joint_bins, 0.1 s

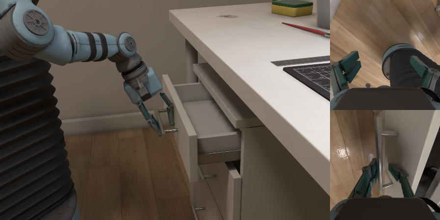R joints -12 29 89 10 -60 -39, 309 -437 514, 30 -29 -91, 65 -64 42, 36. L joints 12 0 103 0 -115 0, 356 212 622, 0 0 -100, 0 -100 0, 120. Torso joints 189. Camera -363 -969 925, 72 57 -40, 60 -80 -5

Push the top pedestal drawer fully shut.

133 129 121 131 130 125 76 128 128 128 128 128 128 255 128
